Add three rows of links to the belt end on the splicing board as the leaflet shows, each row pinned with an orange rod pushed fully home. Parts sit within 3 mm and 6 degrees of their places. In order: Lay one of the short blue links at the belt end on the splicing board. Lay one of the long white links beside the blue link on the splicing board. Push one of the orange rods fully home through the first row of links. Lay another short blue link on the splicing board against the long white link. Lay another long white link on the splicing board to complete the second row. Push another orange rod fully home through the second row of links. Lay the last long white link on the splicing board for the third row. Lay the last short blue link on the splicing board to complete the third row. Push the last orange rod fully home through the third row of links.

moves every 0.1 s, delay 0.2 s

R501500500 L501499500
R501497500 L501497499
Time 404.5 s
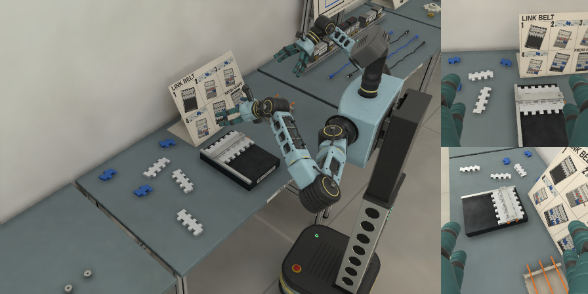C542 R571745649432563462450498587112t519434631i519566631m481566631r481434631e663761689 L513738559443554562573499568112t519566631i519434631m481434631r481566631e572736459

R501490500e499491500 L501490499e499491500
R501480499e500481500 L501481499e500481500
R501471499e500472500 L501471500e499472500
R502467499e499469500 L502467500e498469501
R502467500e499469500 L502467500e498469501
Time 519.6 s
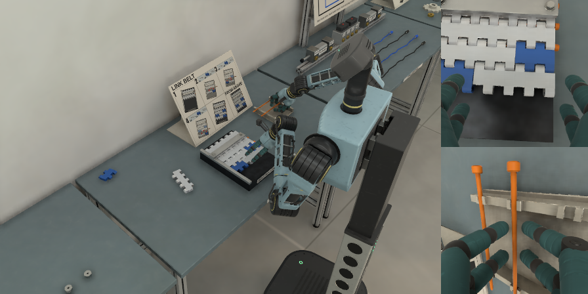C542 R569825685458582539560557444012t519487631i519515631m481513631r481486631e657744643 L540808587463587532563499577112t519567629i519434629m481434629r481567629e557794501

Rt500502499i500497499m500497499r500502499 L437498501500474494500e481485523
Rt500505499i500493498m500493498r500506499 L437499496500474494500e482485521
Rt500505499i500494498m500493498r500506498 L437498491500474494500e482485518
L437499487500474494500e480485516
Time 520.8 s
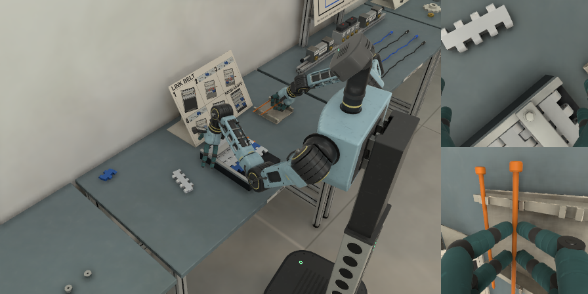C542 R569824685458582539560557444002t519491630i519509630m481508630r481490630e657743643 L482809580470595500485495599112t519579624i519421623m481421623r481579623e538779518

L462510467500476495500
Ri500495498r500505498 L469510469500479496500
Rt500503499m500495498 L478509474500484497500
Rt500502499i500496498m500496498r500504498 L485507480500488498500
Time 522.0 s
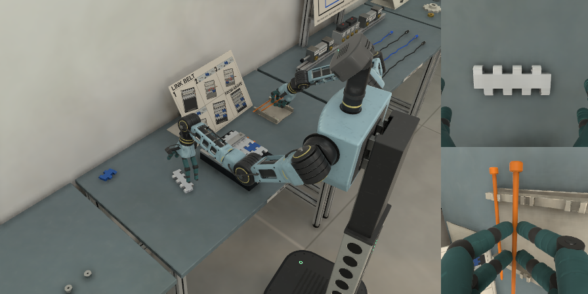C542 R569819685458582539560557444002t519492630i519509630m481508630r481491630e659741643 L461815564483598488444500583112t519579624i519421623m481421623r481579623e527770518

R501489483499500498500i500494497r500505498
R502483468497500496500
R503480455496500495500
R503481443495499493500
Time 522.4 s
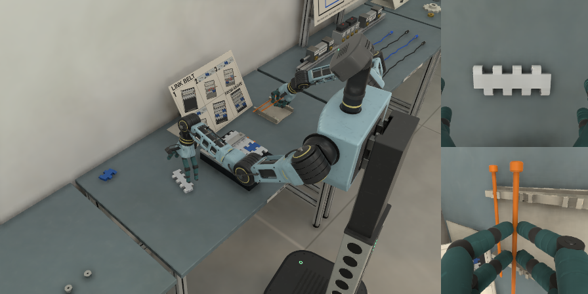C542 R569818683459582539560557444002t519492630i519509630m481508630r481491630e659740643 L461815564482598488444500583112t519579624i519421623m481421623r481579623e527770518

R503485436494499492500
R503492431493499492500
R504498430493499492500
R504506431493498492500
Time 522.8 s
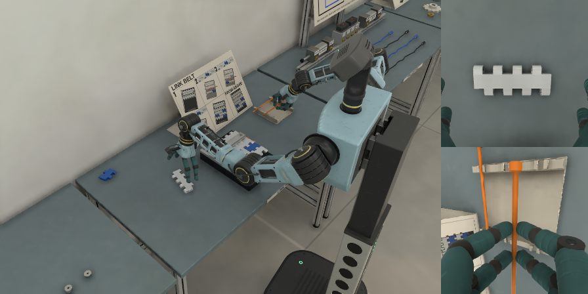C542 R570812668464586535564550442001t519491630i519509630m481508630r481491630e661737642 L461815564483598488444500583112t519579624i519421623m481421623r481579623e527770518

R503512435493498492500
R501517443494499493500
R497520451495499495500
R490517458
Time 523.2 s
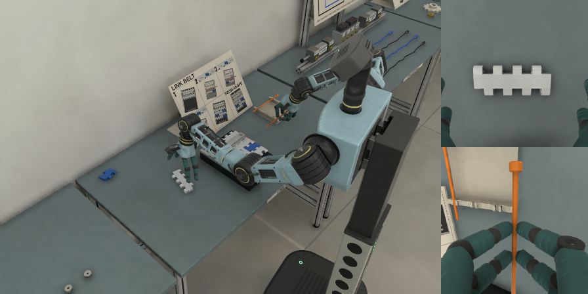C542 R571813647471591528568541439001t519491630i519509630m481508630r481491630e660740643 L461815564482598488444500583112t519579624i519421623m481421623r481579623e527770518

R484513463498500498500e472528501
R482507471
R484503479
R490501487
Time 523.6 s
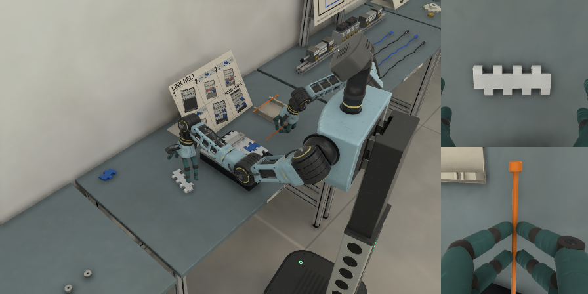C542 R569819633475594524570535438001t519491630i519509630m481508630r481491630e653749643 L461815564482598488444500583112t519579624i519421623m481421623r481579623e527770518

hold
hold
hold
hold
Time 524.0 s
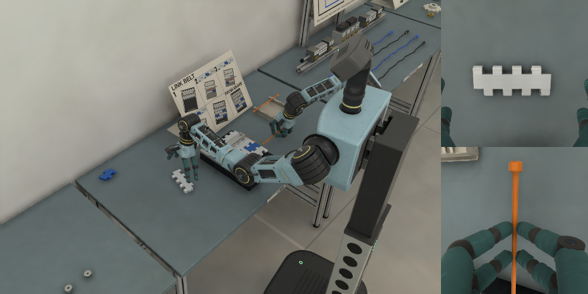C542 R565820627476594524570534438001t519491630i519509630m481508630r481491630e648753643 L461815564482598488444500583112t519579624i519421623m481421623r481579623e527771518

R498500496
R495500494
R493500491
R491500490
R488500486
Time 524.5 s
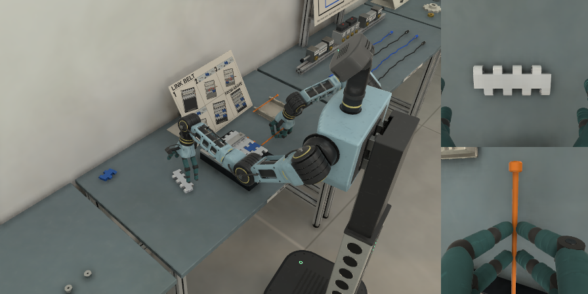C542 R565820627476594524570534438001t519491630i519509630m481508630r481491630e647754643 L461815564482598488444500583112t519579624i519421623m481421623r481579623e527771518

R484500482
R481499478
R479499476
R478499475
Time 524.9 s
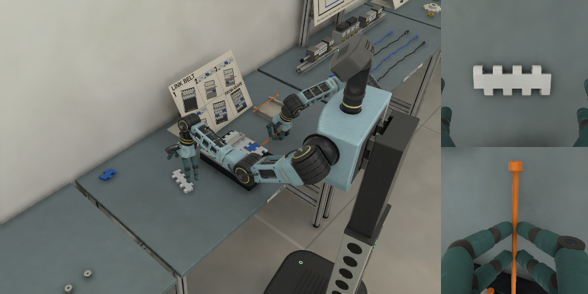C542 R561820623476594524570534438001t519491630i519509630m481508630r481491630e643757642 L461815564482598488444500583112t519579624i519421623m481421623r481579623e527771518

R478499475
R481499478
R485499482
R491499488
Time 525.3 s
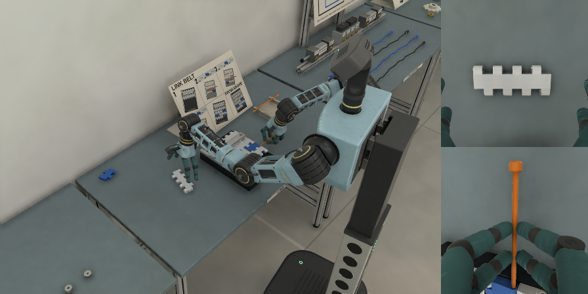C542 R554820616476594524570534438001t519491630i519509630m481508630r481490630e634763640 L461815564482598488444500583112t519579624i519421623m481421623r481579623e527771518

hold
hold
hold
hold
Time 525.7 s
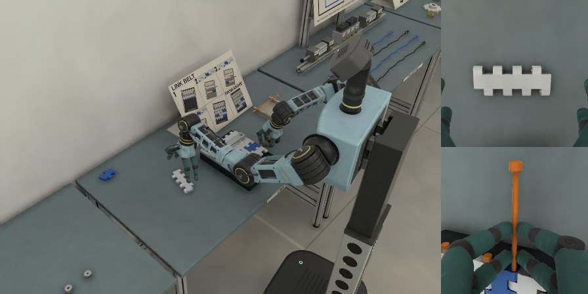C542 R550820611476594524571534438001t519491630i519509630m481508630r481490630e628766638 L461815564482598488444500583112t519579624i519421623m481421623r481579623e527771518

Rt500502499i500498499m500497499r500503499
Rt500501500i500501500m500499500r500499500
Rt500498500i500502500m500502500r500498500
Rt500495500i500504500m500504500r500496500
Rt500491500i500507500m500508500r500493500
